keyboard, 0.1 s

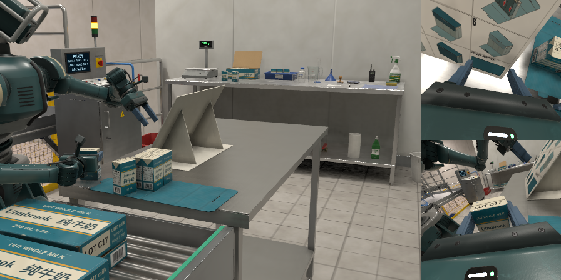R -404 389 1451, 6 0 100, 100 0 -6, 63. L -230 314 1672, 61 77 -19, -30 0 -95, 78. Base. Camera 471, 0 23 97, 100 0 0

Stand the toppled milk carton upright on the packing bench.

R> z21
